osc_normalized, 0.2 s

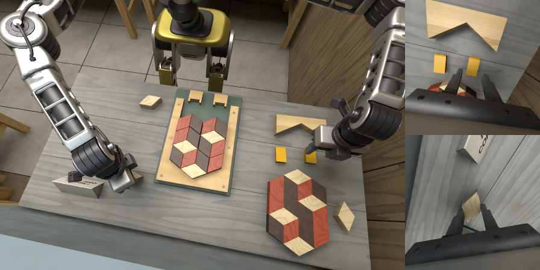R 558 -63 34, 0 0 -100, -75 -66 0, 37. L 407 458 64, 0 0 -100, 0 100 0, 44. Base. Camera 621 176 641, -34 -8 -94, -17 98 -2

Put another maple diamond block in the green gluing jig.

[-0.021, 0.014, 0.135, 0.000, 0.000, 0.000, 0.50, 0.000, 0.000, 0.000, 0.000, 0.000, 0.000, 0.19, 0.000, 0.000, 0.000]
